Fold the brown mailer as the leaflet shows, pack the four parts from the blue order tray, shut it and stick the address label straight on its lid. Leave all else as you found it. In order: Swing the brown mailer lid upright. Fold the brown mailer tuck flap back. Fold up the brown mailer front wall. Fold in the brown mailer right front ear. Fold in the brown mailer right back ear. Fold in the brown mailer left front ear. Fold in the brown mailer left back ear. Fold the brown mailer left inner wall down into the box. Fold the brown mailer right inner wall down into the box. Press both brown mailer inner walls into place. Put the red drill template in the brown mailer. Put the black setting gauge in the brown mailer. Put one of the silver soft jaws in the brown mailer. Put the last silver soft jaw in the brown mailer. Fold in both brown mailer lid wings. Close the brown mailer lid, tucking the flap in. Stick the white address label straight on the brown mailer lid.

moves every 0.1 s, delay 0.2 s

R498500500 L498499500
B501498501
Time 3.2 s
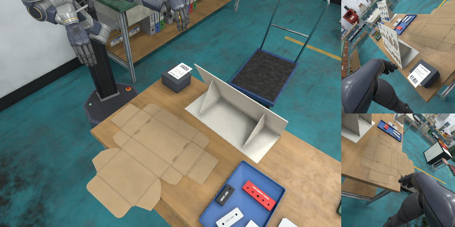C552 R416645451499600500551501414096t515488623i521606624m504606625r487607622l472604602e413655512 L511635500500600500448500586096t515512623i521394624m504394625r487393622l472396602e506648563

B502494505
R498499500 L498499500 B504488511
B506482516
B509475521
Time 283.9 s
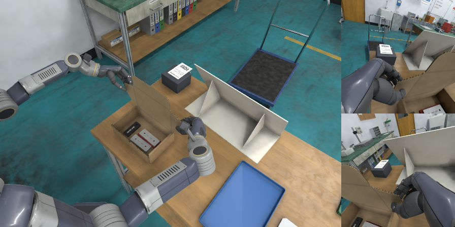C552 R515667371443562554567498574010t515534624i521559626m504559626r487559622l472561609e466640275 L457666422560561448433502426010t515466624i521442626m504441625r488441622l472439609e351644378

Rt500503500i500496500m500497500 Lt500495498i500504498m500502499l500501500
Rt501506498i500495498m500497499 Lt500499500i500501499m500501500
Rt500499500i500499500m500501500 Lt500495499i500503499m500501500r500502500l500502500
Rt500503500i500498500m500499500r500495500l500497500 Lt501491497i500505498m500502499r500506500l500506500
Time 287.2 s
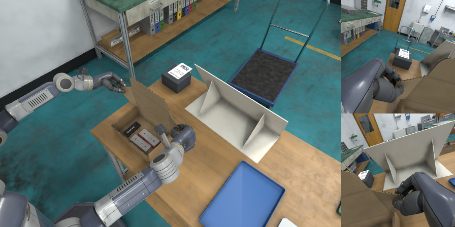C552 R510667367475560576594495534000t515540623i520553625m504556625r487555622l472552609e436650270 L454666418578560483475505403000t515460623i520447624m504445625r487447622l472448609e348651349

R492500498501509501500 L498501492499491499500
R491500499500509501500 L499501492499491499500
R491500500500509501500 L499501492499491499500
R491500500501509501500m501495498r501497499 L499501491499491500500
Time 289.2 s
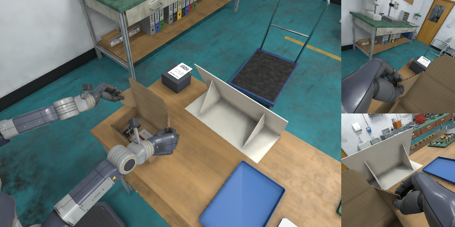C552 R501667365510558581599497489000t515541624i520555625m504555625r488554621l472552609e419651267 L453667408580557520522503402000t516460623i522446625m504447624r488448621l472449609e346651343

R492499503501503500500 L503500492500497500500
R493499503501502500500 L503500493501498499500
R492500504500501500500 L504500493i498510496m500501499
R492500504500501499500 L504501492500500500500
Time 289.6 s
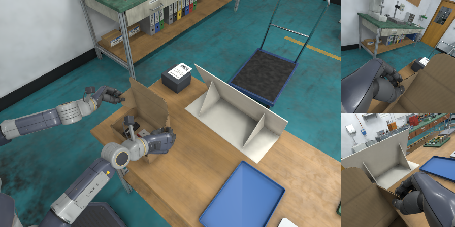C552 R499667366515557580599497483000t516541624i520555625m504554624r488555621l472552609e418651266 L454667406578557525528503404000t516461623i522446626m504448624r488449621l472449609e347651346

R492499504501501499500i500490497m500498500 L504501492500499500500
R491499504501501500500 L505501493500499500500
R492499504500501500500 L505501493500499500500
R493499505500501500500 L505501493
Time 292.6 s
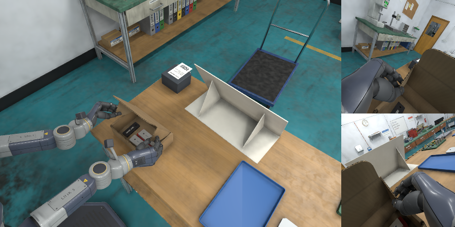C552 R488677361525541588597486479000t516540624i522558626m504552624r488555621l472552609e403647261 L449677396585544529526512404001t514462624i522443626m504448624r488448621l472449609e340649330

hold
hold
R499503503t499508497i499491497
R501503502t499503499i500497499
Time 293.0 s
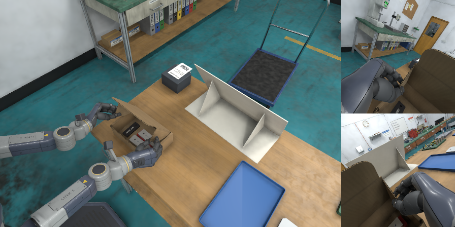C552 R488677360525540588597486479000t516540624i522558626m504552624r488555621l472552609e403647261 L449677395585544529526512404001t515462624i522443626m504448624r488448621l472449609e340649330

R501502500498498500500t500499500i500501500m500501500r500501500l500501500
R500501496497497499500
R496498490497497499500t500499500i500502500m500503500r500502500l500502500
R492494485496497498500i500499500m500501500r500501500l500501500e487493489 L503502498500502501500
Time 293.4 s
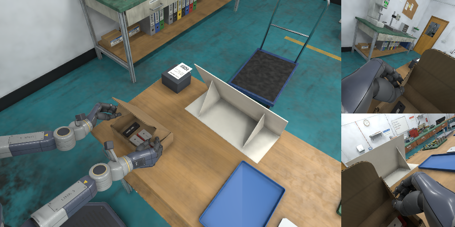C552 R488677360523542588597485482004t516538624i522560627m504553624r488556621l472552609e403647261 L449677395585544528526512404001t515462624i522443626m504448624r488448621l472449609e340649330

R488489482496497497500t500495500i500503499m500506500r500505500l500506500
R487488482497497498500t500486500i499512498m500514501r500513500l500515500e485491486 Lt500492497i499513495
R492492489498498499500t500486500m500514501l500518500e495495488
Ri499509498m500511501r500510501e506500490
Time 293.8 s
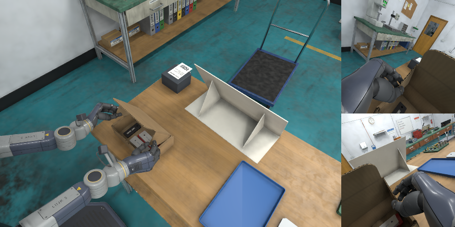C552 R483674353521546586597482487015t516533624i522566626m504560624r488561621l472559609e396643256 L450678395585545527524512404000t515461623i522444626m504448624r488448621l472449609e340649330

R501499499i500501500m500505501l500507500e511502490
Ri500498500e512502490
Ri500497501e513502490
Re513502491
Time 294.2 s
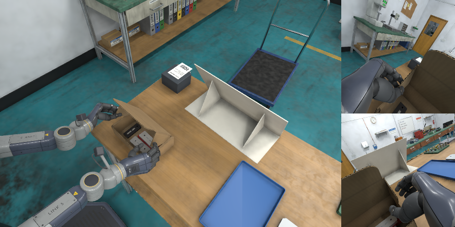C552 R483673352520547586597481488034t515523624i521573625m504571625r488571622l472573610e399643251 L450678395585545527524512404000t515461623i522445626m504448624r488448621l472449609e340649330

Rt500498500i500501500m500503500r500503500l500503500e512501492
R498496495497498498500t500497500i500502500
R495490488493495496500t500498500m500502500e494493488
R493484483490493495500t500495500i500505500m500505500r500505500l500505500 Lt501491497
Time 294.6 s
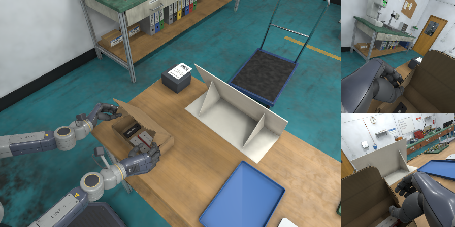C552 R482673351519548585597480489037t515521624i521573625m504573625r487573622l472575610e403643247 L450678395585545527524512404000t515461623i522445626m504448624r488448621l472449609e340649330

R493481482489491494500t500498500i500502500m500502500r500502500l500502500
R494480482489490494500t500492500i500507500m500507500r500507500l500507500
R495479483489491494500t500498500i500501500m500501500r500501500l500501500
R496478485489491494500t500491500i500508500m500508500r500508500l501505500
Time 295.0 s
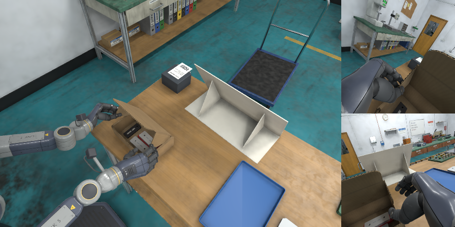C552 R479665343513560579596472506045t515517624i521577625m504577625r487578622l472579610e407639235 L450678395585545527524512404000t515461623i522445626m504448624r488448621l472449609e340649330

R496478487488491494500t500499500i500501500m500501500r500501500l500502500
R496479490488491493500t500491500i500509500m500509500r500509500l500509499
R496481493489491493500t500499500i500501500m500501500r500501500l500505499
R497482499489491494500t500491500i500509500m500509500r500509499l500505499
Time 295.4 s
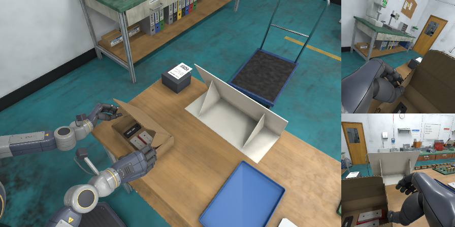C552 R478656337509573568591466524057t515511624i521582625m504583626r487583622l473586610e422632222 L450678395585545527524512404000t515461623i522445626m504448624r488448621l472449609e340649330

R497482505489491494500t500499500i500501500m500501500r500501499l500499500e543495500
R494482511489491494500t500491500i500509500m500509500r500509500l500505499
R491483517488491493500t500498500i500501500m500501500r500501500l500501500
R490483522488491493500t500491500i500509500m500509500r500509500l500509497 L500501499t502492498i498513495
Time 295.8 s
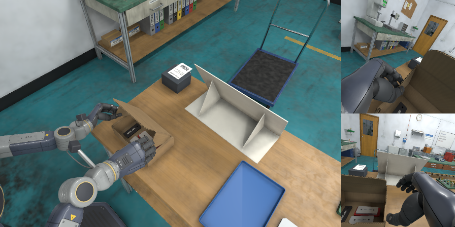C552 R476649338507583556583464543069t515505624i521589626m504589626r487590622l473590609e439630221 L450678395585545527524512404000t515461623i522445626m504448624r488448621l472449609e340649330

R489483525489491493500t500496500i500503500m500502500r500502500l500503499e522524545
R487485526489491493500t500491500i500509500m500510500r500509500l500508496
R487487525489491494500t500495500i500503500m500503500r500502500l499503499e485533562
R490491520492493495500t500492498i500508498m500510499r500508500l499507496e468529555
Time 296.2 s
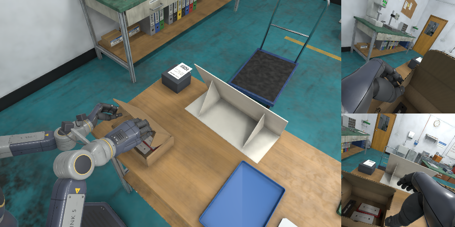C552 R472642349509591541572465560085t515496625i521597626m504596626r487597622l473596607e449640241 L450678395585545527524512404000t516462624i522445626m504448624r488448621l472449609e340649330

R493495512495496496500t500494498i500506498r500507500l499507496 Lt500491497
R496497506496497497500r500507500e474509524
R497500503497498498500l500502499e462508524
R496501503497498498500e439507533
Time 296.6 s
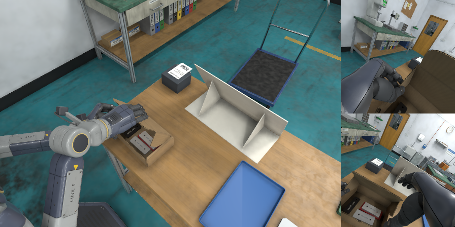C552 R469640355511594532565469569096t515488623i521606624m504605625r487606622l472604602e437649259 L450678395585545527524512404000t516462624i522446626m504448624r488448621l472449609e340649330

R496500504497498498500e421499546
R496498507497497498500e422487552
R494500511497497498500l500501500e450485539
R492504513496497498500
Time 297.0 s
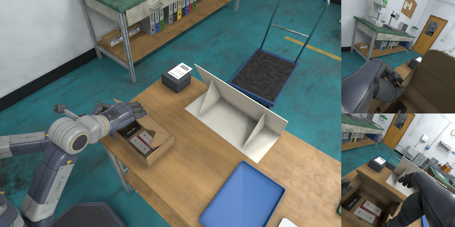C552 R467640357512595528562471573096t515487623i521606624m504606625r487607622l472604602e407649279 L450678395585545527524512404000t516462624i522446626m504448624r488448621l472449609e340649330

R492509513496497498500
R492513512497498498500
R492516511498498498500
R492518510497497498500
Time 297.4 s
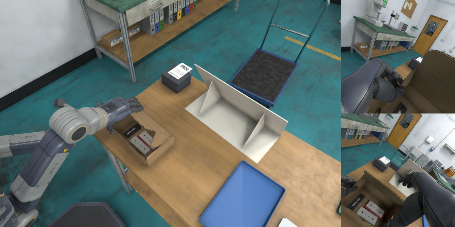C552 R464644363513596523558474577096t515487623i521606624m504606625r487607622l472603603e401646284 L450678395585545527524512404000t516462624i522446626m504448624r488448621l472449609e340649330

R495512507e507503493
R498504502
hold
hold
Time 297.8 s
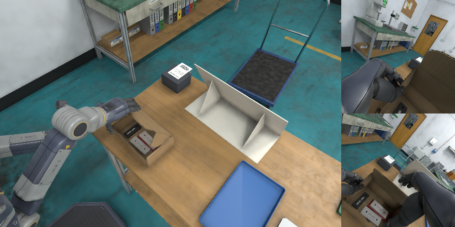C552 R462649367514597520555475579096t515487623i521606624m504606625r487607622l472603603e404647281 L450678395585545527524512404000t516462624i522446626m504448624r488448621l472449609e340649330

hold
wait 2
R501500499
hold
hold
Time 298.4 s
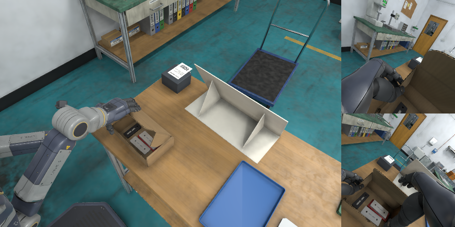C552 R462649367514597521555475579096t515487623i521606624m504606625r487607622l472603603e404647281 L450678395585545527524512404000t516462624i522446626m504448624r488448621l472449609e340649330

hold
R500499498
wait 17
Lt499491497
hold
hold
hold
hold
hold
hold
hold
hold
hold
hold
hold
hold
hold
hold
hold
R495503495500501500500e511505487
R491504491500502499500e527510474
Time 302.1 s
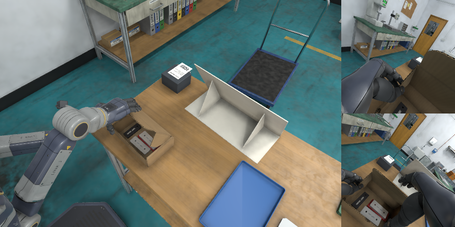C552 R462649366514597521555475579096t515487623i521606624m504606625r487607622l472603603e404647281 L450678395585545527524512404000t516462624i522446626m504448624r488448621l472449609e340649330

R492502491e545510470
R493504491501501500500
R492508490500501501500
R491509490
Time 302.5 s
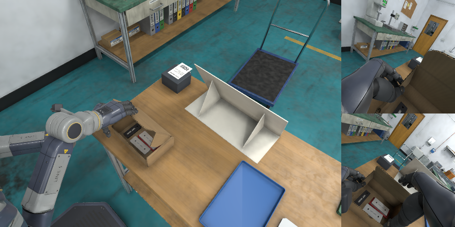C552 R459651363516596521557474578096t515487623i521606624m504606625r487607622l472603603e423651267 L450678395585545527524512404000t516462624i522446626m504448624r488448621l472449609e340649330

R492509492e529496485
R492509493i500498501
R493510493i500497501m501499501
R495513494i500495501e512495490
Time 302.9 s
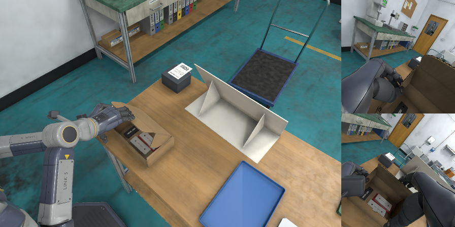C552 R456655360516596521557474578096t515487623i521609623m503608624r487607622l472603603e439649259 L450679395585545527524512404000t515462624i521446625m504448624r488448621l472449609e340649330

R496515496i500495502
R496515497i500495502m501497501
R498510498i499495502
R499505499i500494501m500496501
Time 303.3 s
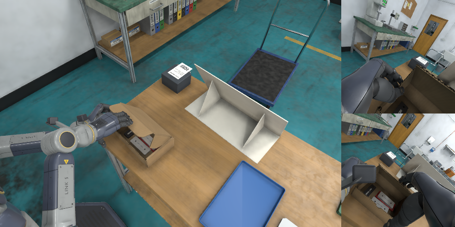C552 R454659358516596522557473578096t515487622i521608623m504608625r487607622l472603603e444647255 L450679395585545527524512404000t514462624i521447625m504448624r488448621l472449609e340649331

Ri500495501 Lt502489496i499510495
hold
Ri500495502m500497501
Ri500494502
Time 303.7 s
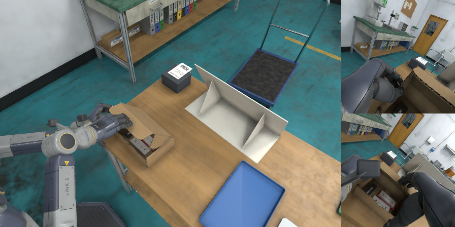C552 R454660358516596521557473578096t515487622i521606624m504607625r487607622l472603603e445647254 L450679395585545527524512404000t514463624i521447625m504448624r488448621l472449609e340649331

Ri499492502
Rm500497501
Ri499492502
Ri500490503
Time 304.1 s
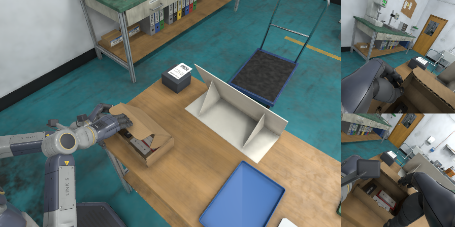C552 R454660358516596521557473578096t515487623i521603624m504606626r487607622l472603603e445647254 L450678395585545527524512404000t514463624i521447625m504448624r488448621l472449609e340649330

hold
Ri500490502
R499502499
Rm500501500
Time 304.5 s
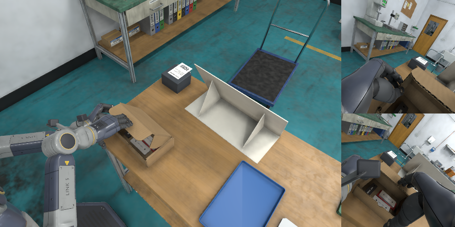C552 R454660358516596521557474578096t515487623i521600626m504604626r487607622l472603603e445647254 L450678395585545527524512404000t514463624i521447625m504448624r488448621l472449609e340649330

Ri499492502
hold
Ri499491502m500502499
Ri499492501
Lt503488497i499509497
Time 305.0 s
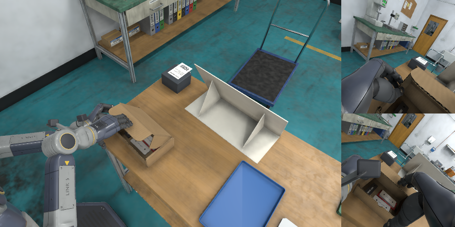C552 R454660358515596521557474578096t515487623i521599626m504605626r487607622l472603603e445647254 L450678395585545527524512404000t514463624i521447624m504448624r488448621l472449609e340649330

hold
Ri500492502
hold
hold
